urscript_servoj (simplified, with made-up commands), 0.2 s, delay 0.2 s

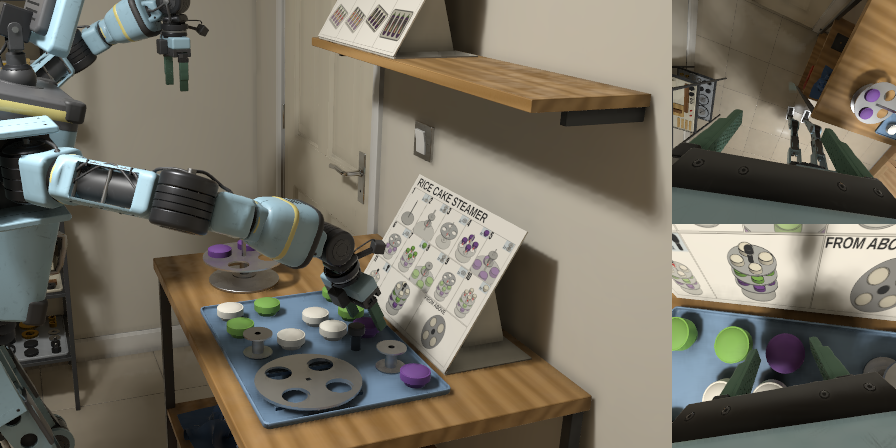R joints 108 60 -118 73 -78 36 -4, 604 -480 42, 49 12 -87, 23 -97 0, 69. L joints 134 45 -88 81 -72 115 -140, 481 309 404, 0 0 -100, 0 -100 0, 110. Torso joints 486. Base. Camera -163 -1718 725, 46 83 -32, 88 -48 2
right: servoj([1.8815, 1.0460, -2.0650, 1.2736, -1.3614, 0.6277, -0.0716])
right: rq_move(95)
left: servoj([2.3421, 0.7864, -1.5409, 1.4161, -1.2526, 2.0025, -2.4353])
left: rq_move(0)
set_torso([0.486])
set_base([0.000, 0.000, 0.0000])

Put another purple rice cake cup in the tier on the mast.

right: servoj([1.8694, 1.0409, -2.0661, 1.2679, -1.3659, 0.6179, -0.0691])
set_base([0.000, 0.000, -0.0001])
